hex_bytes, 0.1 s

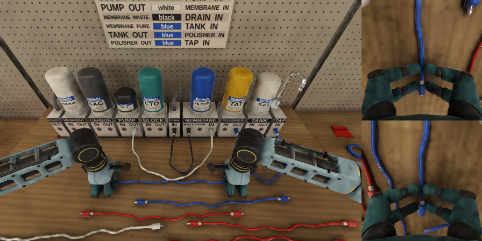R 170 563 252, 0 100 0, 1 0 100, 1, tips 19 -8 109, 19 9 109, -19 14 108, -19 -13 108. L -239 564 254, 0 100 0, 0 0 -100, 2, tips 19 9 109, 19 -9 109, -19 -13 108, -19 13 108. Base. Head 0 45. Camera 568, 0 71 71, 100 0 0

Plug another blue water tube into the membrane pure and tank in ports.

7FD7B57E3800800800FFF80080080080080080080080080080080080080784A7E0800800800FFF800800800800800800800800800800800800800800800800800
